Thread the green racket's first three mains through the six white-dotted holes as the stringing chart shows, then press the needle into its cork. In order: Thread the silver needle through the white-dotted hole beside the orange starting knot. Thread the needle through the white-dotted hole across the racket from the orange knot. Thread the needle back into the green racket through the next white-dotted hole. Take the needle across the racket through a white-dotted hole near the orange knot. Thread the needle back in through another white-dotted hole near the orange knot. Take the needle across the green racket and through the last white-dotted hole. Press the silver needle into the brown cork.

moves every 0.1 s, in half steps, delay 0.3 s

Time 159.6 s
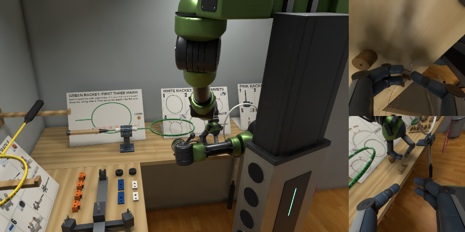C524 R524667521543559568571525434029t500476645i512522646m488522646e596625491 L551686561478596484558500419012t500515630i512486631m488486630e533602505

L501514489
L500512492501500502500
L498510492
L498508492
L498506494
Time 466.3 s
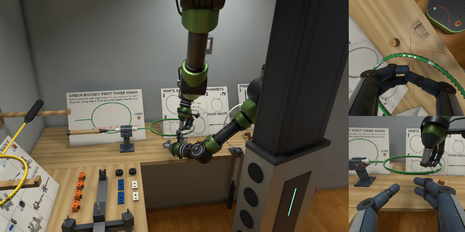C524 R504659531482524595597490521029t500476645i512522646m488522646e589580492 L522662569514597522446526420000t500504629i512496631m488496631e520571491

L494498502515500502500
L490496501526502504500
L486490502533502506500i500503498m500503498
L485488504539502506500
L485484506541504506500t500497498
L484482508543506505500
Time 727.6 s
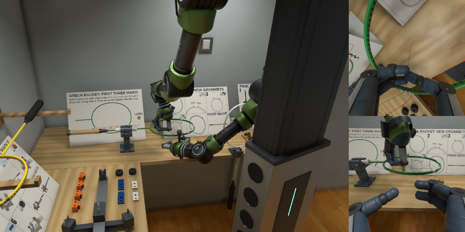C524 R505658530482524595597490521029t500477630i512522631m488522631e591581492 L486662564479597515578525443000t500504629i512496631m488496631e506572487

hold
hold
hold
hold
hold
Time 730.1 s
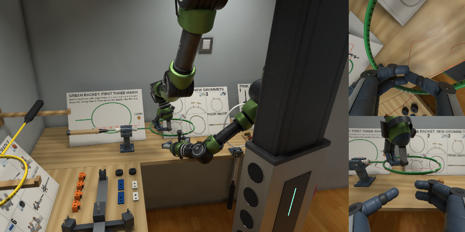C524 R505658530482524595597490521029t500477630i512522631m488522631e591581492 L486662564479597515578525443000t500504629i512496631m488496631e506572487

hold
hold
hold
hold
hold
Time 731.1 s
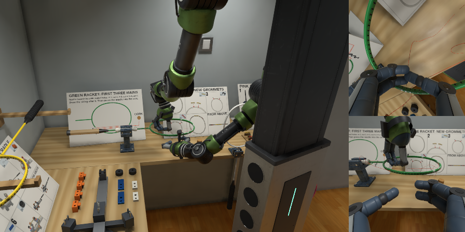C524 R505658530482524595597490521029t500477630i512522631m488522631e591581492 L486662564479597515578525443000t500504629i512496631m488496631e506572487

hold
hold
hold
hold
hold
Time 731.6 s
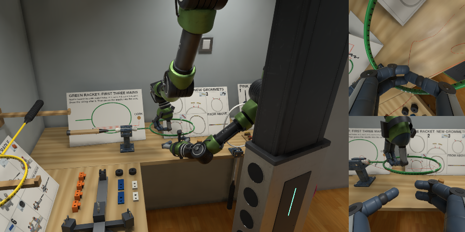C524 R505658530482524595597490521029t500477630i512522631m488522631e591581492 L486662564479597515578525443000t500504629i512496631m488496631e506572487

hold
hold
hold
hold
hold
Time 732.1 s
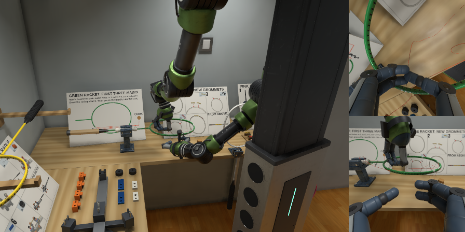C524 R505658530482524595597490521029t500477630i512522631m488522631e591581492 L486662564479597515578525443000t500504629i512496631m488496631e506572487

hold
hold
hold
hold
hold
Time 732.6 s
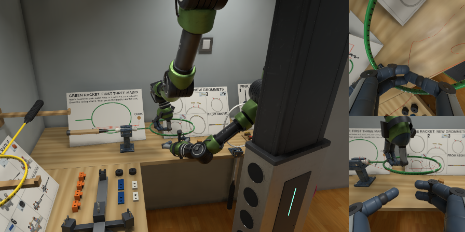C524 R505658530482524595597490521029t500477630i512522631m488522631e591581492 L486662564479597515578525443000t500504629i512496631m488496631e506572487

hold
hold
hold
hold
hold
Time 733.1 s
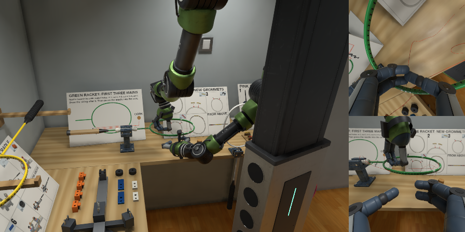C524 R505658530482524595597490521029t500477630i512522631m488522631e591581492 L486662564479597515578525443000t500504629i512496631m488496631e506572487

hold
hold
hold
hold
hold
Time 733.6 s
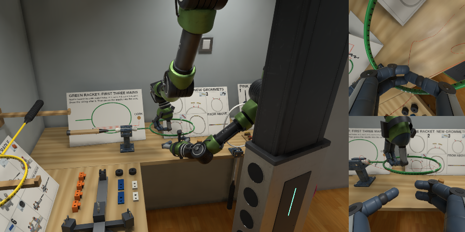C524 R505658530482524595597490521029t500477630i512522631m488522631e591581492 L486662564479597515578525443000t500504629i512496631m488496631e506572487

hold
hold
hold
hold
hold
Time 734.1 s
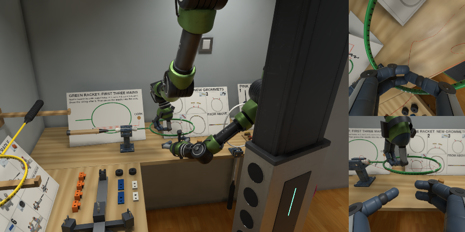C524 R505658530482524595597490521029t500477630i512522631m488522631e591581492 L486662564479597515578525443000t500504629i512496631m488496631e506572487

hold
hold
hold
hold
hold
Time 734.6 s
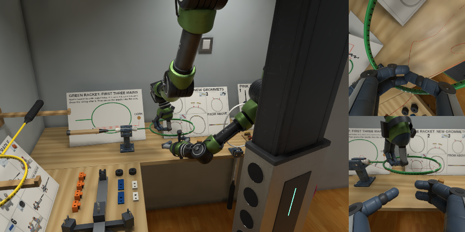C524 R505658530482524595597490521029t500477630i512522631m488522631e591581492 L486662564479597515578525443000t500504629i512496631m488496631e506572487

hold
hold
hold
hold
hold
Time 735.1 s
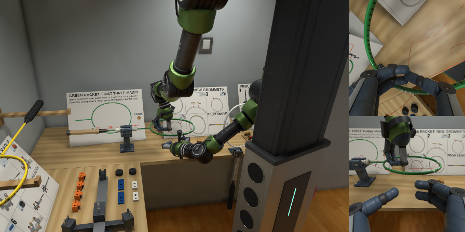C524 R505658530482524595597490521029t500477630i512522631m488522631e591581492 L486662564479597515578525443000t500504629i512496631m488496631e506572487

hold
L503500497
hold
hold
hold
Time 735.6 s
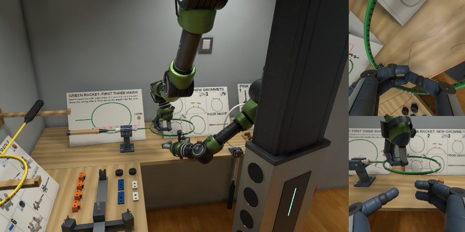C524 R505658530482524595597490521029t500477630i512522631m488522631e591581492 L486662564479597515578525443000t500504629i512496631m488496631e506572487

hold
hold
hold
hold
hold
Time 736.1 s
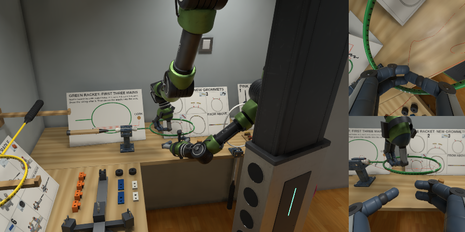C524 R505658530482524595597490521029t500477630i512522631m488522631e591581492 L486662564479597515578525443000t500504629i512496631m488496631e506572487

hold
hold
hold
hold
hold
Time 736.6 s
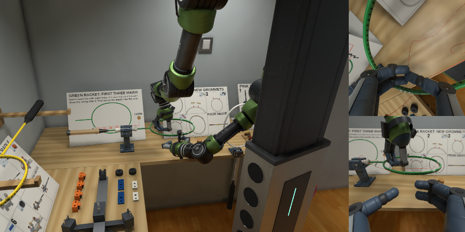C524 R505658530482524595597490521029t500477630i512522631m488522631e591581492 L486662564479597515578525443000t500504629i512496631m488496631e506572487

hold
hold
hold
hold
L502496499
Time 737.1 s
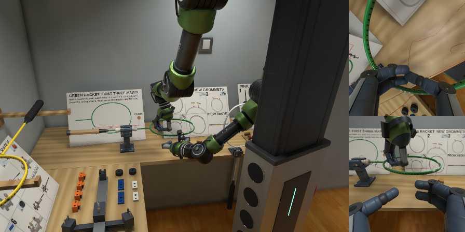C524 R505658530482524595597490521029t500477630i512522631m488522631e591581492 L486662564479597515578525443000t500504629i512496631m488496631e506572487

hold
L501496498
L501496498
hold
hold
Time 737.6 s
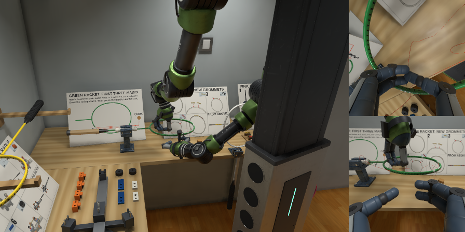C524 R505658530482524595597490521029t500477630i512522631m488522631e591581492 L486662564479597515578525443000t500504629i512496631m488496631e506572487

hold
hold
hold
hold
hold
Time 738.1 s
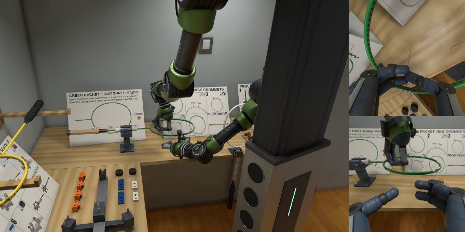C524 R505658530482524595597490521029t500477630i512522631m488522631e591581492 L486661564479597515578525443000t500504629i512496631m488496631e506572487

hold
hold
hold
hold
hold
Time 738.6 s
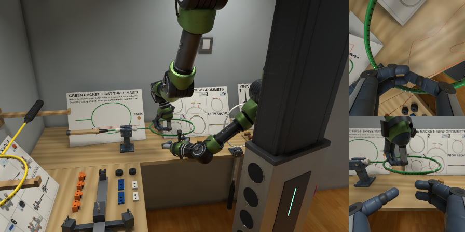C524 R505658530482524595597490521029t500477630i512522631m488522631e591581492 L486661564479597515578525443000t500504629i512496631m488496631e506572487

hold
hold
hold
L501498498501498502500
L501500496
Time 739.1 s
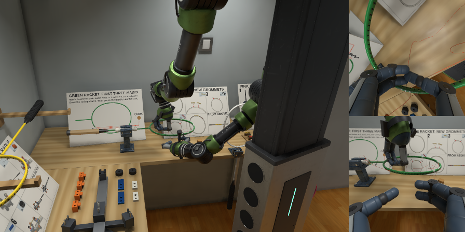C524 R505658530482524595597490521029t500477630i512522631m488522631e591581492 L486661564479597515578525443000t500504629i512496631m488496631e506572487

hold
L501500496
L501498496
hold
hold
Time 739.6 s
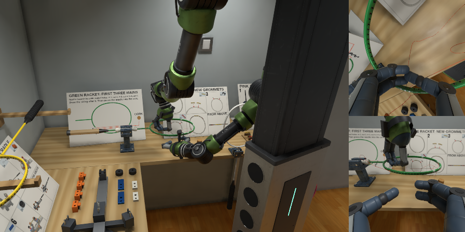C524 R505658530482524595597490521029t500477630i512522631m488522631e591581492 L486662564479597515578526443000t500504629i512496631m488496631e506573486

L499498498
hold
L499498498
L499500496
hold
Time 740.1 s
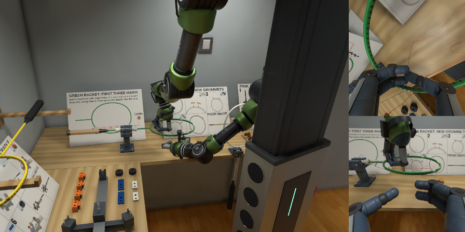C524 R505658530482524595597490521029t500477630i512522631m488522631e591581492 L486662563479597515578526443000t500504629i512496631m488496631e506573486

hold
L501498498
L499498498
hold
hold
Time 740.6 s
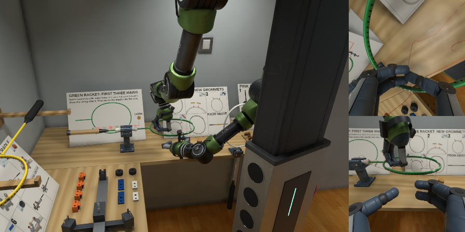C524 R505658530482524595597490521029t500477630i512522631m488522631e591581492 L485662563479597515578526443000t500504629i512496631m488496631e506573486

hold
L501498498
L501498496
L500498494
L498498494
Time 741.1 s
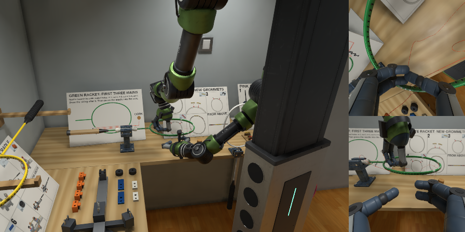C524 R505658530482524595597490521029t500477630i512522631m488522631e591581492 L485662563479597515578526443000t500504629i512496631m488496631e506573486

L498498494
L498498494
L498498494
L498498492
L498498492
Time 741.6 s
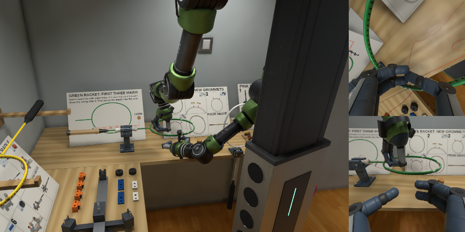C524 R505658530482524595597490521029t500477630i512522631m488522631e591581492 L485662562479597515578526443000t500504629i512496631m488496631e506573485

hold
L498498494
L498498494
L498498494
L498498494
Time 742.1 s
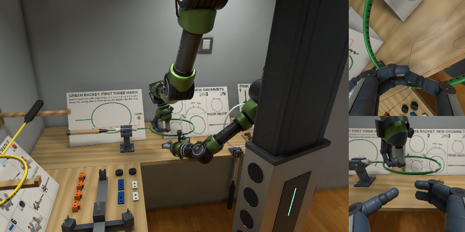C524 R505658530482524595597490521029t500477630i512522631m488522631e591581492 L484662561479597515578526443000t500504629i512496631m488496631e506574484

L498498494
L498498494
L498498494
hold
L502498499
